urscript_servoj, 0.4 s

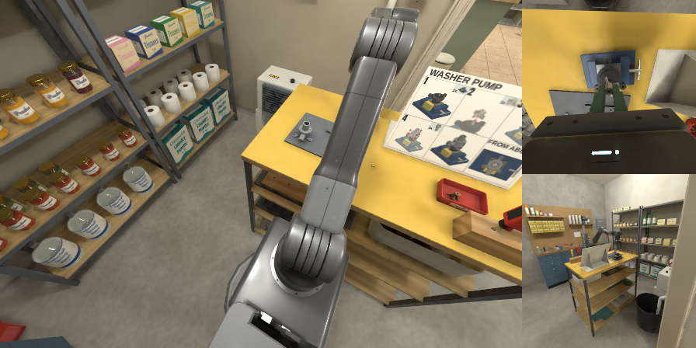R joints -6 59 31 0 90 1, 769 9 1053, 0 0 -100, 9 -100 0, 13. Torso joints 487. Base. Head 29 54. Camera -103 35 1519, 51 28 -81, 48 -88 0
servoj([-0.1038, 1.0340, 0.5428, 0.0040, 1.5624, 0.0088])
rq_move(224)
set_torso([0.487])
set_base([0.000, 0.000, 0.0000])
set_head([0.4997, 0.9500])

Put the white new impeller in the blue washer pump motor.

servoj([-0.1037, 1.0359, 0.5637, 0.0040, 1.5402, 0.0059])
rq_move(255)
set_head([0.4976, 0.9476])
